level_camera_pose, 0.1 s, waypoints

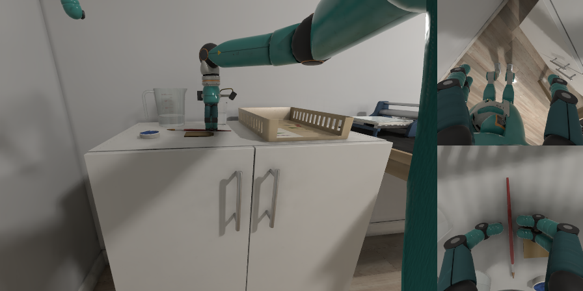R -23 131 609, 1 100 0, 0 0 -100, 20, tips 0 -19 129, 12 17 130, -12 17 130. L -213 -96 182, 0 100 0, 61 0 79, 126, tips 0 75 145, 12 -74 147, -12 -74 147. Camera 935, 0 29 96, 100 0 0
R494533402501600500500500400020t500500500i500500500m500500500 L447476295500600500561500579126t500500500i500500500m500500500

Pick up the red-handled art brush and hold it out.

R494533402501600500501500400018i500500501m500500501
